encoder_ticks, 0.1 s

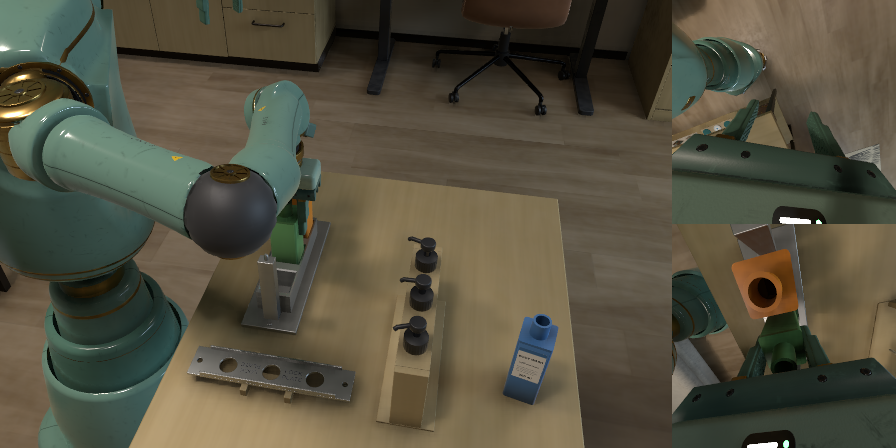R joints 103 53 -105 130 -123 95 -16, 367 -203 110, 0 0 -100, 91 -42 0, 44. L joints -20 134 47 129 158 -99 33, 331 236 293, -7 11 -99, 86 51 0, 68. Torso joints 331. Base. Camera 265 -967 776, 18 73 -66, 97 -24 0
3218,2648,850,3529,645,3128,1862,44,1820,3574,2587,3511,3843,924,2418,68,331,0,0,2048

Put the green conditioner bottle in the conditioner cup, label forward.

3217,2648,850,3528,645,3128,1861,68,1820,3574,2587,3511,3843,924,2418,68,331,0,0,2048
